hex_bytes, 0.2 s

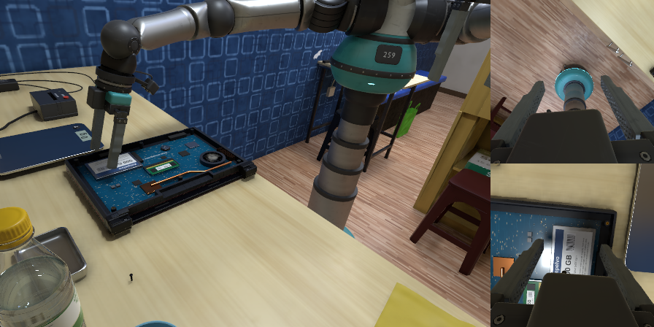R -263 339 549, -20 96 -18, -67 0 74, 80. L 353 95 472, 0 100 0, -100 0 5, 80. Camera 398, 5 52 85, 100 -10 0

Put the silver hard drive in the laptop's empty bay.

72D7D35FC800800800000800800800800800800000
